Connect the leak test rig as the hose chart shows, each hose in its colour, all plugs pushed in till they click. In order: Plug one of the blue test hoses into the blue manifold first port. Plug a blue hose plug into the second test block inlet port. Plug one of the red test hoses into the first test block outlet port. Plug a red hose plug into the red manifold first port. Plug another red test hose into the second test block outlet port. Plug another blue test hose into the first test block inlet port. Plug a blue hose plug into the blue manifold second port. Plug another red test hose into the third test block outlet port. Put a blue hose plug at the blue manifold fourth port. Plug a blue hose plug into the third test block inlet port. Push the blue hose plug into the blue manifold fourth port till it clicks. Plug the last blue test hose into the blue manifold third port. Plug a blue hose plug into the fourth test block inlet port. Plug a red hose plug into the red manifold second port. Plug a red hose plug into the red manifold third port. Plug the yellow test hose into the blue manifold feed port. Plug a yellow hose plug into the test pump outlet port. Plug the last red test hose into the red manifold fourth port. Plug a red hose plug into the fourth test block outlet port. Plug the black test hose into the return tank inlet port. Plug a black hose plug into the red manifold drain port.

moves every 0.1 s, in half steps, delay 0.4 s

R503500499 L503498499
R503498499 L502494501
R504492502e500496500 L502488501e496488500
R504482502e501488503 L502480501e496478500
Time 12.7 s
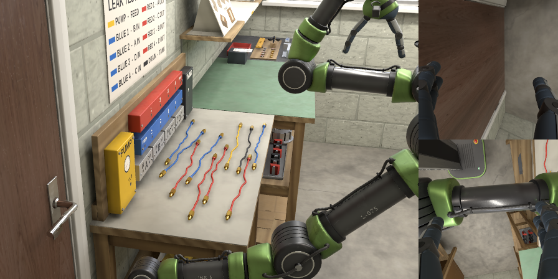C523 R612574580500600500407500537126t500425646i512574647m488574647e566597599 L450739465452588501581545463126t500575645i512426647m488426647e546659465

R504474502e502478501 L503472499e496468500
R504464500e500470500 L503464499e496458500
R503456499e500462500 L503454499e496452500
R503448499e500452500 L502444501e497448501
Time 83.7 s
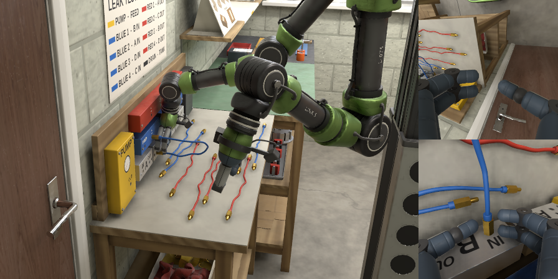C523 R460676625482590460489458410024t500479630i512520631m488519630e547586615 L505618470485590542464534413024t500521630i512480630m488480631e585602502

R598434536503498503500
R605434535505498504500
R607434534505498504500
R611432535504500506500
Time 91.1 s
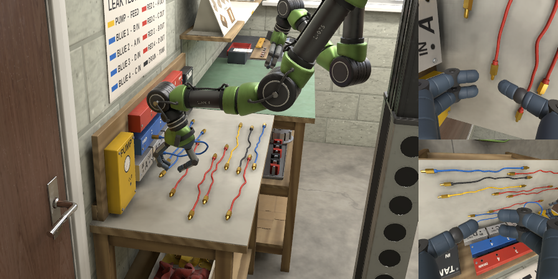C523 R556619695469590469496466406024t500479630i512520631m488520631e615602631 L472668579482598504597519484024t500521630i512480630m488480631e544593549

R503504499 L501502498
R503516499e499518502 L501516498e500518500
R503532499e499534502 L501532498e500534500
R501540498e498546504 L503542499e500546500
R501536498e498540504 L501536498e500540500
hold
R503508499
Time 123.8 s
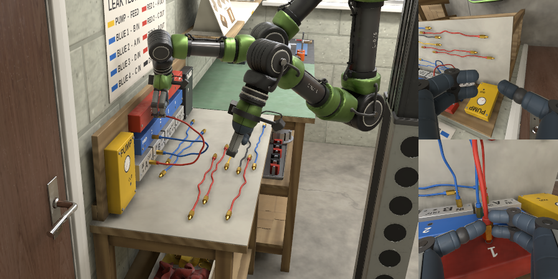C523 R461639613494597474486474405004t500489626i512509631m488510631e546578628 L514617509486590542463535414024t500521629i512480630m488480630e594602540

R494494504501502507500
R489494506502504510500
R486494507
R483494508
R480494506
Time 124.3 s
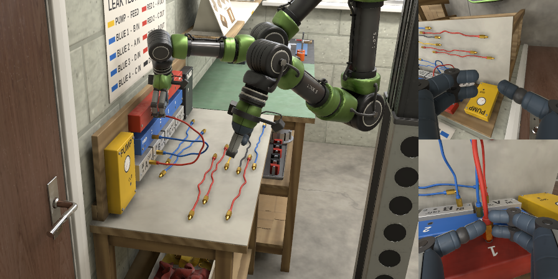C523 R460639613494597475486474404004t500489626i512509631m488510631e546578628 L514618509486590542463535414024t500521629i512480630m488480630e594602540

R480496506
hold
R489494506498500504500
R489494506
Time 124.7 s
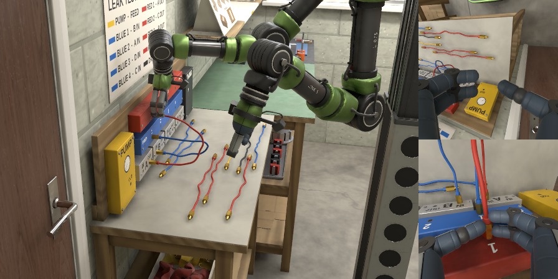C523 R459639613491597476486475404004t500489626i512509631m488511632e546579628 L514617508486590542463535414024t500521629i512480630m488480630e593602540

hold
hold
R498496506
R506496502i500489494
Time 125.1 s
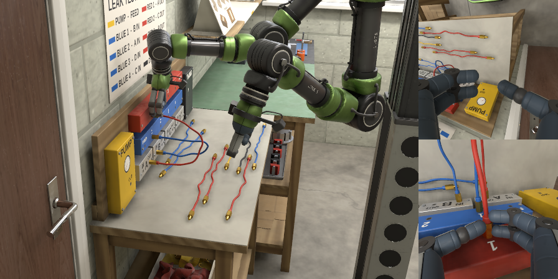C523 R458639613490596476486474404004t500489626i512509631m488511632e545577628 L514617509486590542463535414024t500521629i512480630m488480630e593602540

R507496503t500505497i500494495m500493494
Rt500497501i500503498m500502497
Rt500491503i500510500m500508499
Rt500489503i500511500m500509499
Rt500492503m500508501
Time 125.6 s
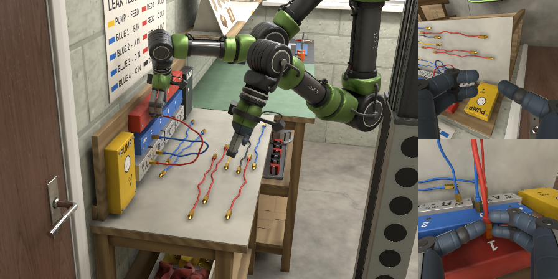C523 R458639613490596475486474404004t500489626i512509631m488511632e546578628 L514618509486590542463535414024t500521629i512480630m488480630e593602540

Ri500504500
Ri500501500m500501500
R504498502
R507490503t500501500
